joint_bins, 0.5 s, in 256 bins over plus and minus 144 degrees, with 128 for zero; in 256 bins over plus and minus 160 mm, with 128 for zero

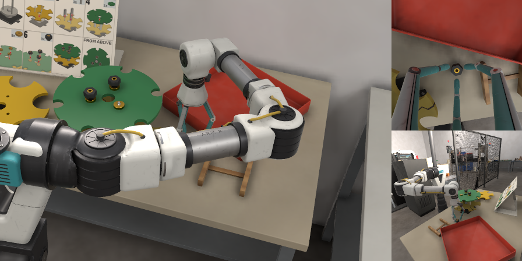R joints 88 66 -90 98 -94 85 -7, 513 -327 37, 0 0 -100, -78 -63 0, 44, tips 0 -28 199, 24 15 200, -24 14 200. Torso joints 297. Base. Camera -632 -438 1140, 73 6 -68, 14 -99 7

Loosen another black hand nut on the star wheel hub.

136 126 132 128 133 139 141 64 128 128 128 128 128 128 128 128 128 126 128 128 128
